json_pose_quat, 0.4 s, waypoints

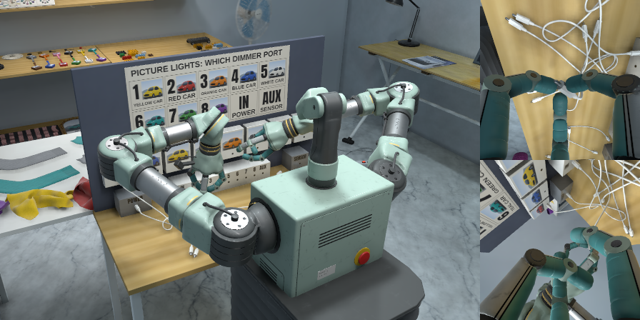R 490 -82 243, 51 72 -47, -85 34 -39, 33, tips 0 28 103, 20 11 147, -20 11 147. L 442 82 162, 14 7 -99, 90 42 15, 13, tips 0 16 132, 11 -6 131, -12 -7 132. Base. Camera -667 623 924, 76 -45 -47, -51 -86 0
{"right": {"position": [0.490, -0.082, 0.243], "rotation": [0.498, -0.560, 0.650, 0.125], "gripper": 0.033, "thumb": [0.000, 0.028, 0.103], "index": [0.020, 0.011, 0.147], "middle": [-0.020, 0.011, 0.147]}, "left": {"position": [0.442, 0.082, 0.162], "rotation": [0.039, 0.536, 0.841, 0.065], "gripper": 0.013, "thumb": [0.000, 0.016, 0.132], "index": [0.011, -0.006, 0.131], "middle": [-0.012, -0.007, 0.132]}, "base": [0.000, 0.000, 0.000]}

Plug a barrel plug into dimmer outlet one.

{"right": {"position": [0.492, -0.067, 0.239], "rotation": [0.499, -0.569, 0.639, 0.137], "index": [0.021, 0.012, 0.147]}, "left": {"position": [0.458, 0.086, 0.172], "rotation": [0.074, 0.654, 0.748, 0.086], "gripper": 0.000, "thumb": [0.000, 0.012, 0.130], "index": [0.011, -0.004, 0.131], "middle": [-0.010, -0.004, 0.130]}}
